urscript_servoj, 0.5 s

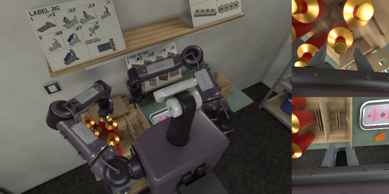R joints 117 11 -118 92 -67 25 -11, 492 -24 331, 1 0 -100, 1 -100 0, 22. L joints 112 26 -126 88 -64 20 16, 540 159 274, 0 0 -100, 70 -71 0, 60. Torso joints 922. Base. Camera -182 221 1214, 61 -27 -75, -45 -89 -4
servoj([2.0475, 0.1957, -2.0545, 1.6081, -1.1663, 0.4417, -0.1928]) # right
rq_move(204) # right
servoj([1.9539, 0.4478, -2.2066, 1.5435, -1.1127, 0.3516, 0.2793]) # left
rq_move(115) # left
set_torso([0.922])
set_base([0.000, 0.000, 0.0000])

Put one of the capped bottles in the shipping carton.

servoj([1.8944, 0.4411, -2.2185, 1.5232, -1.0753, 0.3108, 0.2771]) # left
set_base([0.000, 0.000, -0.0001])
